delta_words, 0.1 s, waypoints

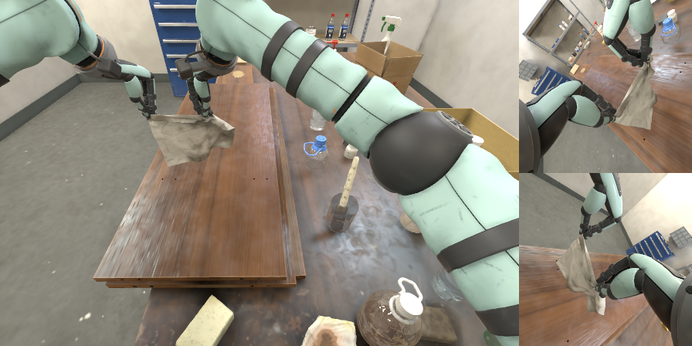R -112 231 427, 0 100 0, -63 0 77, 0, tips 15 38 103, 19 47 106, 4 32 102. L -226 231 427, 0 100 0, -33 1 -94, 0, tips 12 -35 104, 19 -41 105, 3 -37 105. Camera 482, 0 69 73, 100 -1 0

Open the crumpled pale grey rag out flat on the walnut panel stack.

R right 1 tipaway 0 open 1t501516492i498486494m500500500 L down 1 tipaway 0t504479491i496516492m501505497
